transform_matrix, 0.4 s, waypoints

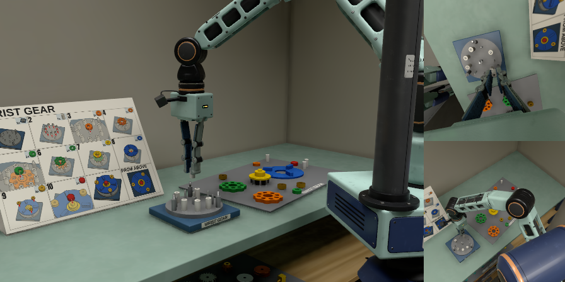R 358 412 116, 0 0 -100, 79 61 0, 13. Base. Camera -691 492 386, 97 -12 -19, -12 -99 0
matrix: -0.611 0.792 0.000 0.358 0.792 0.611 0.000 0.412 0.000 0.000 -1.000 0.116; gripper: 0.013
base: 0.000 0.000 0.000

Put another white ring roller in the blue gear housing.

matrix: -0.630 0.777 0.001 0.347 0.777 0.630 0.007 0.433 0.005 0.005 -1.000 0.102; gripper: 0.010
